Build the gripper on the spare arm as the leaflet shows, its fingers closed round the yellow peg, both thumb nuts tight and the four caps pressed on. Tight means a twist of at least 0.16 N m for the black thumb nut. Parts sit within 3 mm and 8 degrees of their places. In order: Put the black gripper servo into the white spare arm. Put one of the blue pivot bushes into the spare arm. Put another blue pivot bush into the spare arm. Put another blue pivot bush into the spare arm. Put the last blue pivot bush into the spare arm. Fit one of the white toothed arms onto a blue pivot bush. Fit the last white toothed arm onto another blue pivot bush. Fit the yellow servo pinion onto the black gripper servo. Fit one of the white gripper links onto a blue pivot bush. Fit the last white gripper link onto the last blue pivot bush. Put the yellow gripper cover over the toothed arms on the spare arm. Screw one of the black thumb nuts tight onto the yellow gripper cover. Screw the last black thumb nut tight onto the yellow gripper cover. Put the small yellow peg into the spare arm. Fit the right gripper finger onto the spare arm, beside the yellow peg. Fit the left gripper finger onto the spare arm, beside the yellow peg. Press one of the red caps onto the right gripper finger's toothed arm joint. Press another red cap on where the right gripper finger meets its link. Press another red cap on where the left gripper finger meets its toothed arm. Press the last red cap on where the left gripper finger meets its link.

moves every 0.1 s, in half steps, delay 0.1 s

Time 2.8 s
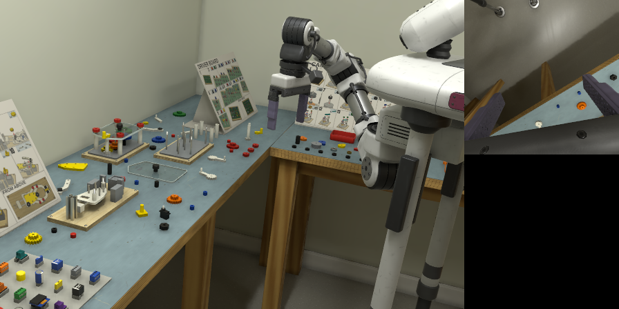C519 R540594582499600500434500425110e587569652

hold
R500496500
R500486500e500486500
R500472500e500472500
R500460500e500458500
R500450500e500454498
R500448500e498454498
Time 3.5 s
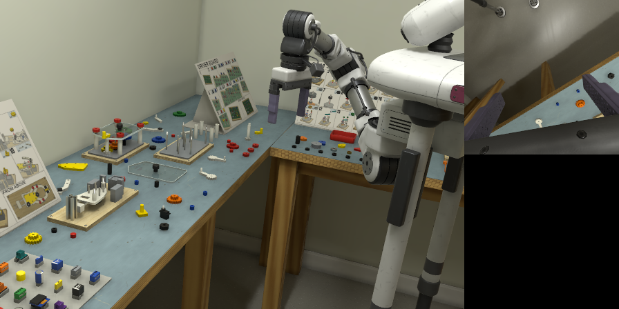C519 R540588582499600500434500425110e587562652

R500452500e498456500
R500454500e500454500
R500454500e500454500
R500456500e500454500
R500454500e500454500
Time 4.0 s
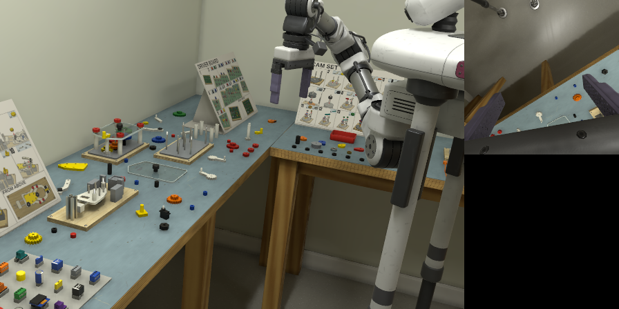C519 R540575582499600500434500425110e586550652

R500456500e500454500
R500454500e500454500
R500454500e500454500
R500456500e500454500
R500458500e500456500
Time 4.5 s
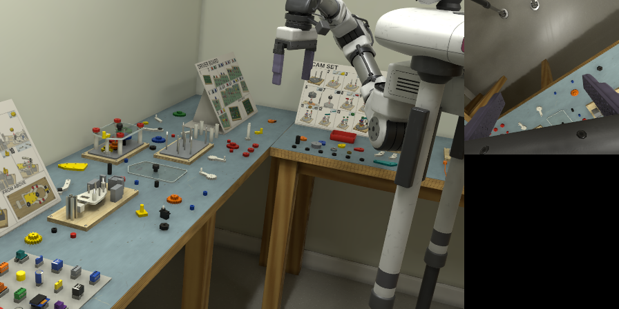C519 R540564582499600500434500425110e586539652

R500466500e502460502
R500476500e502470502
hold
hold
hold
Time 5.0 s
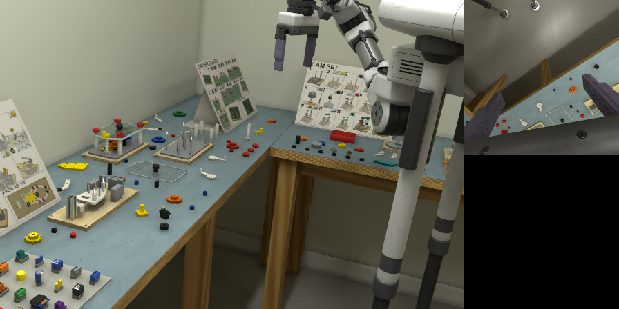C519 R540558582499600500434500425110e587533652

hold
R493516492500500500460
R484538487500500500460
R474572478500500500460
R470596475
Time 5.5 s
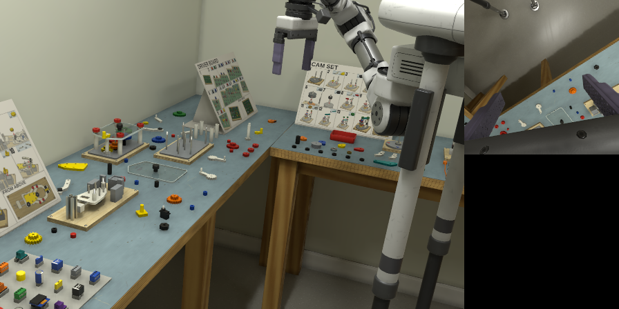C519 R538563580499600501434500425110e584534652

R469616473e454536505
R467624471500500500460e437558509
R465630470498500500460e434562504
R465630470498500500460e441552498
R467630471500502502473e448544495
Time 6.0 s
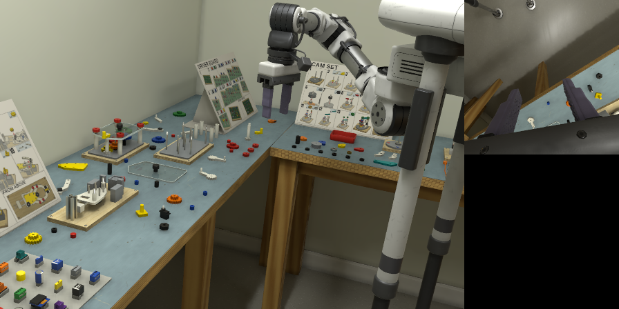C519 R529593573501600500434501425044e569546652

R471630471e445544488
R471628473
R470624475
R474610478498500500500
R479594483
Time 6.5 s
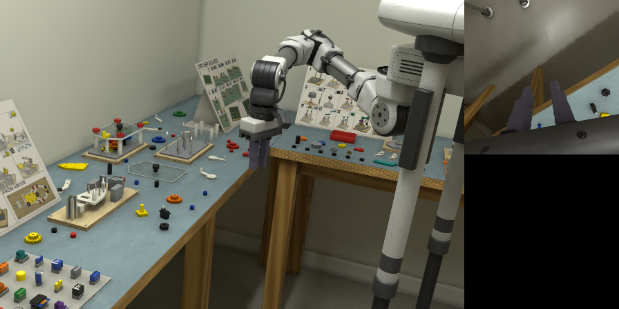C519 R522625567500600501433501426024e556558649

R486570489
R491550494
R496526497
R498510500
hold
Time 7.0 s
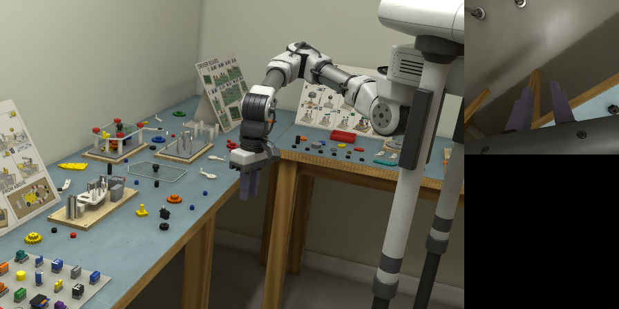C519 R519639564500600500433500426024e552564647

hold
B503499501
B511496504
B524492508
R500502502500500500500 B538488512
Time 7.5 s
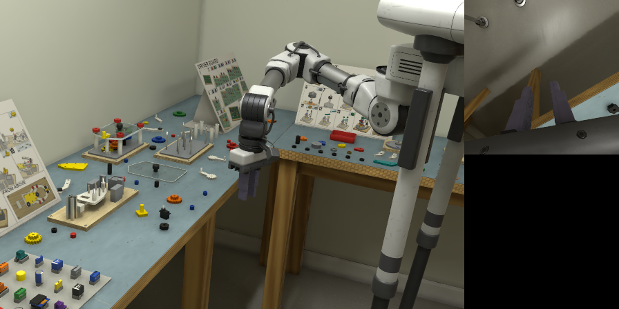C519 R517638566500600500434500425024e548564650

B549484516
B557482519
B562480520
B565479521
B564479521
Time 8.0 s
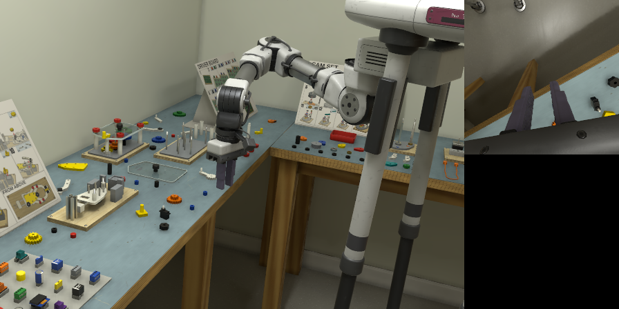C519 R500639583500600500439500421024e526563668

B560481520
B554483517
B545486515
B533489511
B520494507
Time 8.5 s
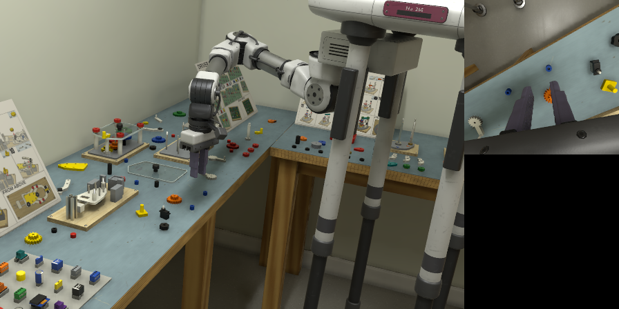C519 R483639598500600500444500417024e504564683

hold
hold
hold
hold
hold
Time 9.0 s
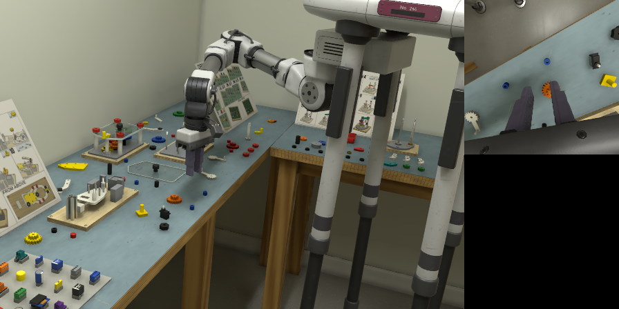C519 R482639598500600500444500417024e503563684

hold
hold
R487490485
R470484469
R446498444
R431522428500502500500
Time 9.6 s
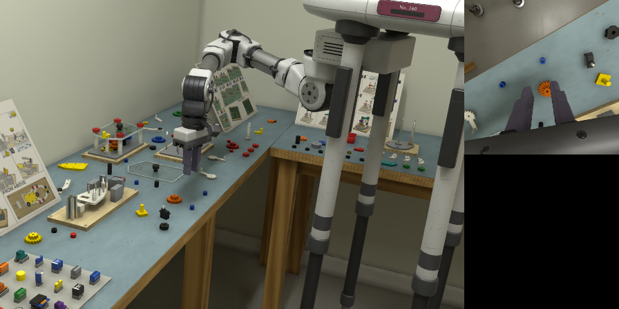C519 R478637594500600500444500417024e498563679

R430542426
R439550438
R458550456
R475542474
R490526490
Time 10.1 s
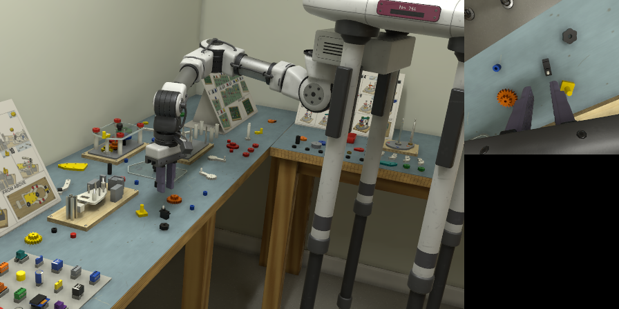C519 R464647579501600500443501418024e487571664

hold
hold
hold
R505512495
R510526492
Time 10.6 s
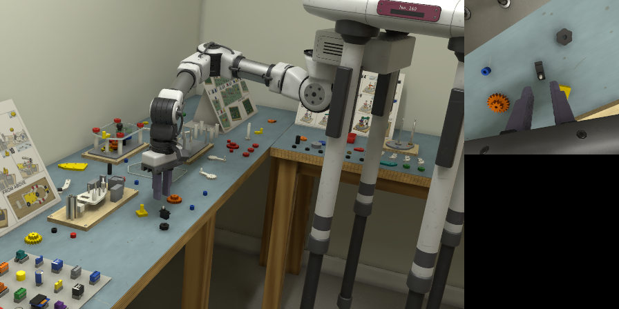C519 R463650578500600500443500418024e486572663

R514534491
R512534490500500502500
R509532494
R503526496
R500518500
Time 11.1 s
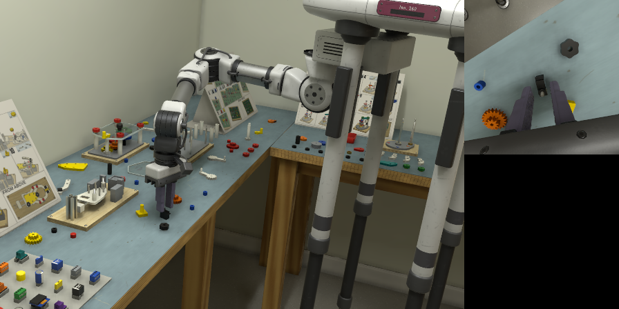C519 R466658576500600500443500418024e485576661

R500512500
hold
hold
hold
R500500500500500500476
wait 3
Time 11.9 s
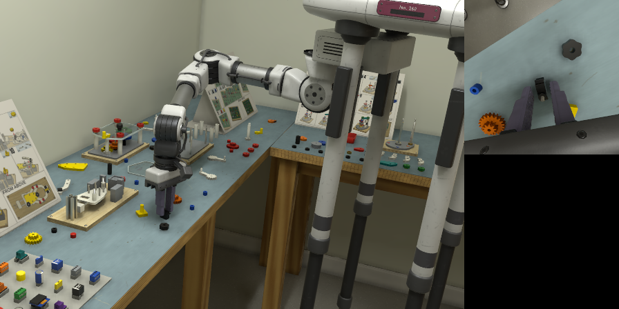C519 R466660576499600500443500418024e485577661

hold
hold
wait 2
R498488500
R494468501
R475446501500496500500
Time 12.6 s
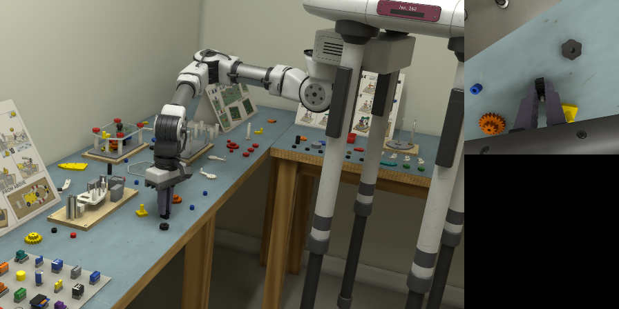C519 R465658576500600500443499418011e485575661

R447432501500492500500
R416428501500488500500
R396432501500484500500
R387440501502482500500
R385450500502482500500
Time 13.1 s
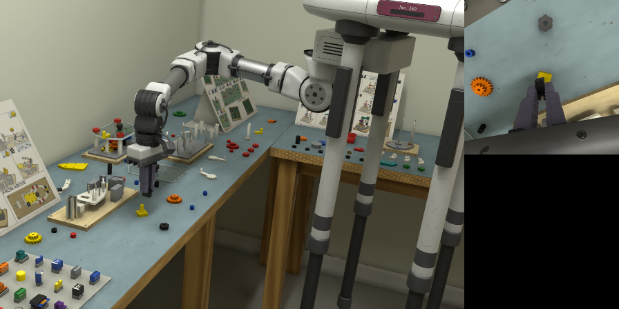C519 R448641576500600500451500413011e484569657

R385460500500484500500
R385468500500484502500
R391484502500484502500
R404500500502484502500
R431520500502488502500
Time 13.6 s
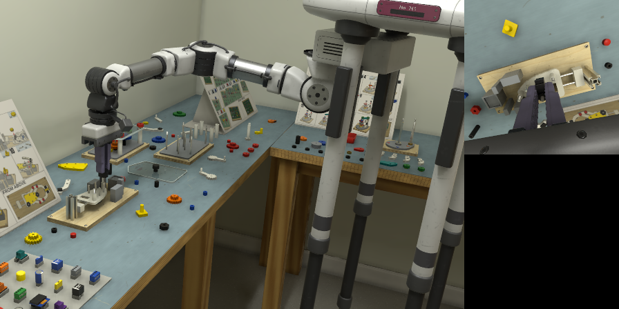C519 R420633576501600500464500407011e479570642

R461532500
R485532501
hold
R500506500
hold
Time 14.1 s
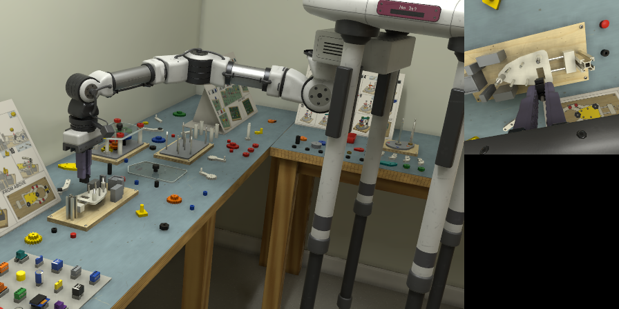C519 R413639576500600500468500405011e478573638

hold
R500512500
R502524500498498500500
R502532500
R502530502
R502528500
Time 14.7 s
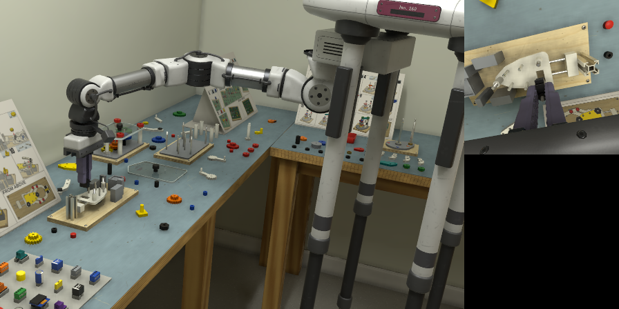C519 R413643577500600500469500405011e478576639

R500524500
R500518500
R500512500
hold
hold
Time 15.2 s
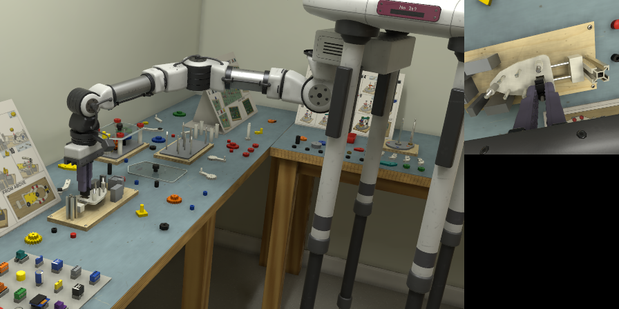C519 R413648577500600500469500405011e478578639

hold
R500500500500500502500
R500500500502500502500
R500502500
R500506500
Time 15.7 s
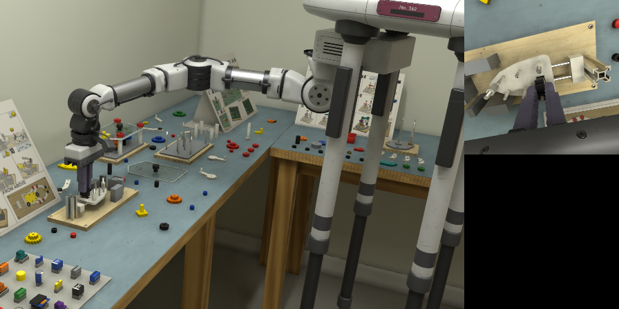C519 R413648577499600500469500405011e478578639

R500508500
R500510500
R500512500
R500514500
R500512500
